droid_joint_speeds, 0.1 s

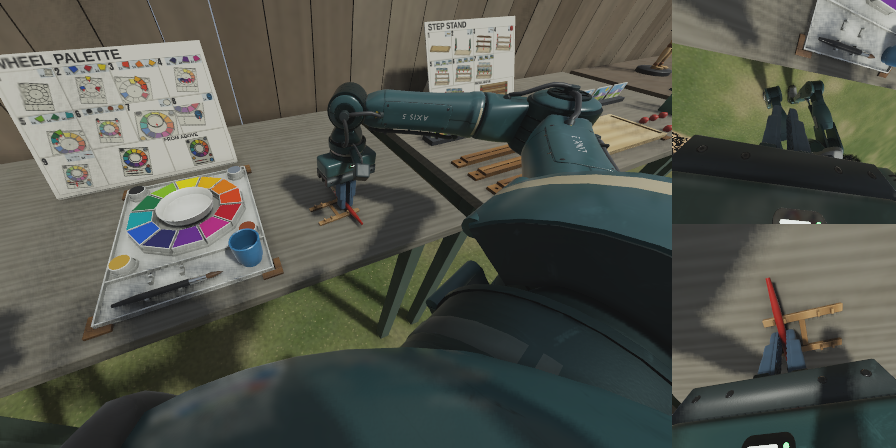R joints 88 71 -89 111 -91 90 -129, 414 -339 19, 0 0 -100, 19 98 0, 9. L joints 115 64 -101 115 -61 86 35, 376 223 132, -8 -28 -96, -27 -92 29, 9. Torso joints 278. Base. Head -39 46. Camera 92 -51 388, 54 -44 -72, -63 -78 0

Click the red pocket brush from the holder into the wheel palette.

[0.15, -0.03, 0.12, 0.00, 0.13, 0.22, 0.03, 1.00, 0.00, 0.01, 0.00, 0.00, 0.00, 0.00, 0.00, 0.91, 0.001, 0.000, 0.000, 0.00, 0.00, 0.00]
